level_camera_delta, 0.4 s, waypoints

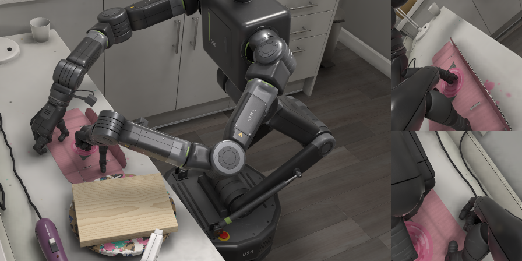R -312 1014 1117, 4 100 6, -58 7 -81, 29, tips 16 17 107, 16 77 108, 6 44 74, -10 40 66, -22 39 59. L -185 1002 1084, -8 100 2, 48 5 -87, 96, tips 15 14 121, 24 -104 125, 7 -103 125, -10 -40 67, -21 -39 60. Base. Camera 1775, 6 63 77, 99 -10 0

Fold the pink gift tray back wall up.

R506504504500500500501t500499499i499501500m500500500r500500500l500500501 L501514498497500496500t498499500i500500500m499501502r500500499l500500500 B500501500
